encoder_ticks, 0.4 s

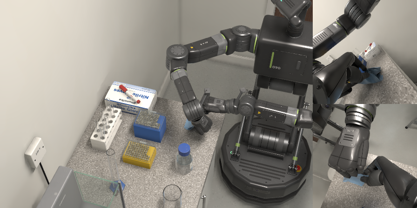R joints 104 48 -95 81 111 -106 -38, 437 -319 64, -46 -50 -73, 0 82 -57, 0, tips 14 39 125, 16 53 126, 6 45 63, -10 43 56, -22 42 51. L joints 85 -4 -88 87 65 -22 9, 386 -319 69, 11 -56 -82, 1 83 -56, 0, tips 15 -39 125, 16 -53 126, 7 -45 63, -10 -43 56, -22 -42 51. Torso joints 222. Camera 1657 -26 1650, -61 -24 -76, -32 95 -4
3228,2599,966,2974,3314,841,1613,0,14,39,125,16,53,126,6,45,63,-10,43,56,-22,42,51,3016,2005,1051,3040,2788,1799,2147,0,15,-39,125,16,-53,126,7,-45,63,-10,-43,56,-22,-42,51,222

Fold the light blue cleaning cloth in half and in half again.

3211,2561,943,3022,3299,913,1672,0,17,61,117,20,33,118,6,45,63,-10,44,56,-21,42,51,2937,2086,1060,3123,2674,1805,2172,0,17,-60,117,20,-33,118,7,-44,64,-10,-43,56,-21,-41,51,221
